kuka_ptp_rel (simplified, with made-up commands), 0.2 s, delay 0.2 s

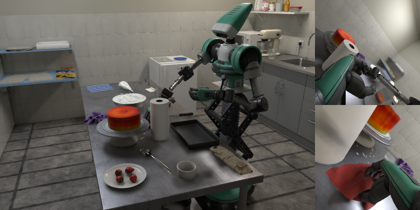R joints 59 -3 -69 48 20 -52 50, 619 82 864, 7 2 -100, 98 17 7, 54, tips 15 12 125, 21 81 125, 4 81 126, -13 82 122, -28 84 109. L joints -7 22 30 116 103 -73 26, 400 248 1119, 0 -100 -9, -100 0 0, 45, tips 15 -17 124, 21 -77 125, 4 -76 125, -13 -77 122, -28 -80 109. Torso joints 340. Base. Camera 1141 1676 1594, -31 -89 -34, -94 33 -1

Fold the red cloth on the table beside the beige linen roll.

R: GRIP(44.6)
R: SET_thumb({thumb_x 0.0, thumb_y 5.1, thumb_z 0.0})
R: SET_index({index_x 0.0, index_y -5.2, index_z 0.0})
R: SET_middle({middle_x 0.0, middle_y -5.1, middle_z 0.0})
R: SET_ring({ring_x 0.0, ring_y -5.2, ring_z 0.0})
R: SET_little({little_x -0.1, little_y -5.9, little_z 0.0})
L: GRIP(45.3)
